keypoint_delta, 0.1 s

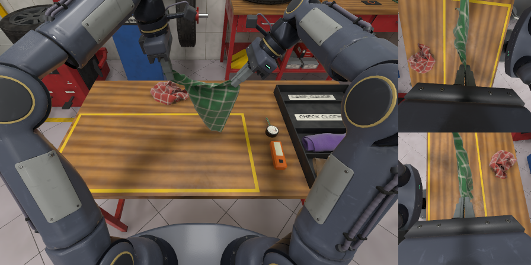R 112 353 470, -57 82 1, 0 0 100, 3. L -83 318 455, 15 99 0, 0 0 -100, 2. Base. Head 0 52. Camera 617, 0 79 61, 100 0 0

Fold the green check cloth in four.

R510480490497498494496498503 L509500498491501505491501496 B500500500
